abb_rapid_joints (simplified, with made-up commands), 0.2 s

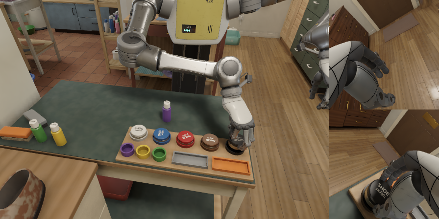R joints 75 24 -78 91 40 -69 74, 697 96 856, 2 1 -100, 95 30 2, 49, tips 13 19 134, 25 84 135, 7 83 135, -11 47 60. L joints 98 96 -122 131 41 -43 85, 565 402 922, 0 0 -100, -100 -9 0, 42, tips 14 -21 134, 25 -80 135, 7 -80 135, -12 -81 131. Torso joints 650. Base. Camera 1193 -137 1376, -78 -2 -63, -2 100 0
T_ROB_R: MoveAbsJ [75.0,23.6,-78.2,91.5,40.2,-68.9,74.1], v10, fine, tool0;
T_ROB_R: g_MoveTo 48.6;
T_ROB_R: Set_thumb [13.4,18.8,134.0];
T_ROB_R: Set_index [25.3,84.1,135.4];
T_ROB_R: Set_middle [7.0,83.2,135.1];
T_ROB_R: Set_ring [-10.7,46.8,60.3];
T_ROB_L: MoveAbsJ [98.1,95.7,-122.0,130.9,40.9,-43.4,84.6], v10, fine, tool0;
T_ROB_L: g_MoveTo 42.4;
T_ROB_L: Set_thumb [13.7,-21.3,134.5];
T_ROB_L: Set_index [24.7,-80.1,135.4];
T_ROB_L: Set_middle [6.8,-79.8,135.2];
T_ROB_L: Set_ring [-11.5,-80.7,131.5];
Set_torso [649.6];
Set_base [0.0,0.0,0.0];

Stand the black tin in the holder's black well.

T_ROB_R: MoveAbsJ [74.8,23.8,-78.2,91.4,40.1,-68.6,73.9], v20, fine, tool0;
T_ROB_R: g_MoveTo 33.5;
T_ROB_R: Set_thumb [12.4,35.8,131.0];
T_ROB_R: Set_index [24.1,76.0,134.5];
T_ROB_R: Set_middle [7.1,75.1,133.0];
T_ROB_R: Set_ring [-10.7,46.9,60.3];
T_ROB_L: g_MoveTo 42.6;
T_ROB_L: Set_thumb [13.3,-21.2,134.5];
T_ROB_L: Set_index [24.6,-79.5,135.4];
T_ROB_L: Set_middle [6.7,-79.7,135.2];
T_ROB_L: Set_ring [-11.5,-81.3,131.4];
